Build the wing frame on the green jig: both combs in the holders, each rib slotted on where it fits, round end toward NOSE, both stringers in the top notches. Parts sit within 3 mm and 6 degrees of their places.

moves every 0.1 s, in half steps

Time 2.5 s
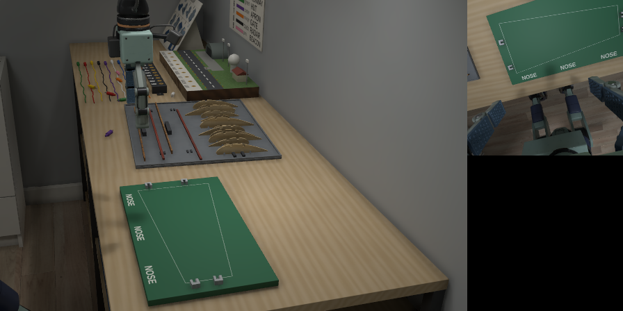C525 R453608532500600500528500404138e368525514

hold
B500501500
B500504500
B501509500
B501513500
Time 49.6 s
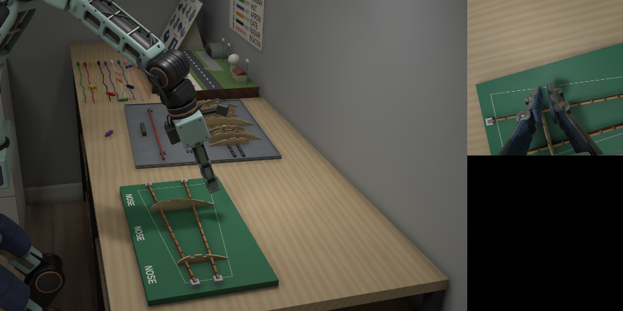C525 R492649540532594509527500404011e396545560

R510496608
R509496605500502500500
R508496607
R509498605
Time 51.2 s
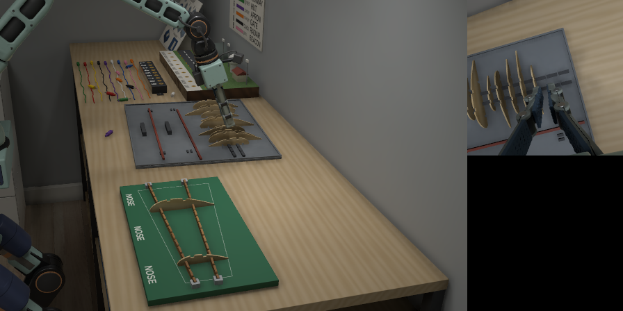C525 R501646632533594508523500403011e399547604

R506518582501500498500
R506526560
R503528537
R503526517
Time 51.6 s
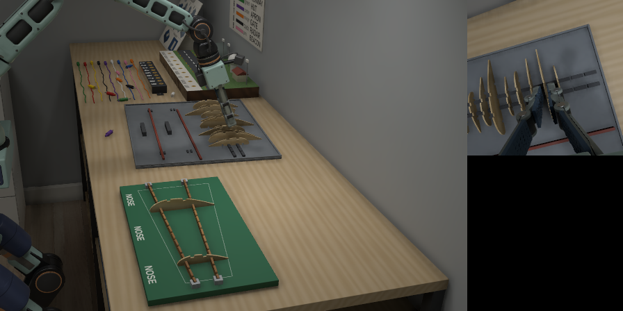C525 R502652644533594508523500403011e401552612

R500520504
R500508500
hold
hold
R500508500
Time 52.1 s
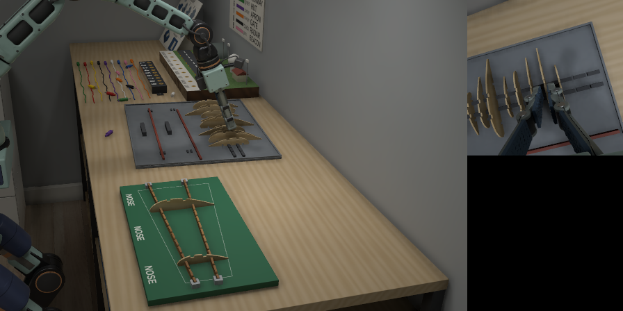C525 R502654644533594508523500403011e402553613

R500516500
R500524500
R502524501
R500520500
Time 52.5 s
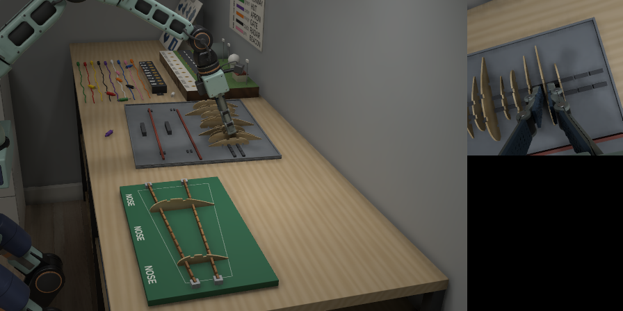C525 R502658644533594508523500403011e404555613

R500514500
R500506500
hold
hold
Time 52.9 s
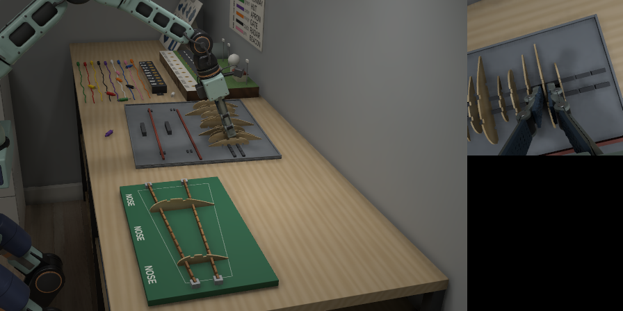C525 R502660644533594508523500403011e404555613

R500500500500500500489
hold
hold
hold
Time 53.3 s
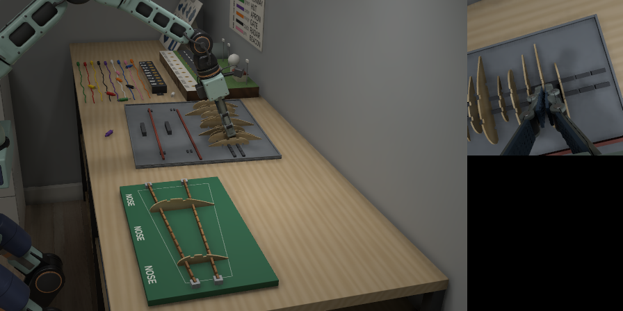C525 R502660644533594508523500403002e404555613

hold
hold
R500498500
R500488500
